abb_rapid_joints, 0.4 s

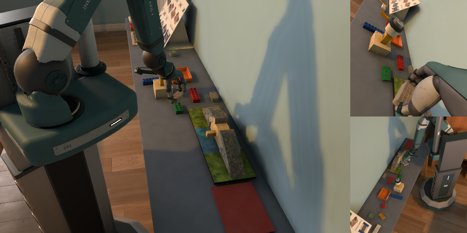R joints -95 37 131 -26 -14, 17 458 946, 14 4 -99, -27 96 0, 44, tips 15 15 124, 21 74 126, 4 75 126. Torso joints 761. Base. Camera 666 -182 1565, -56 55 -62, 69 72 1
MoveAbsJ [-94.6,37.0,131.1,-26.1,-14.1], vmax, fine, tool0;
g_MoveTo 44.4;
Set_thumb [15.4,15.2,124.4];
Set_index [20.7,74.4,125.7];
Set_middle [4.2,74.6,125.5];
Set_torso [761.1];
Set_base [0.0,0.0,0.0];

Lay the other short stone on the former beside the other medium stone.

MoveAbsJ [-85.5,36.6,129.3,-24.7,-9.3], vmax, fine, tool0;
g_MoveTo 29.6;
Set_thumb [16.4,36.2,120.9];
Set_index [20.3,61.5,123.3];
Set_middle [4.5,67.4,123.7];
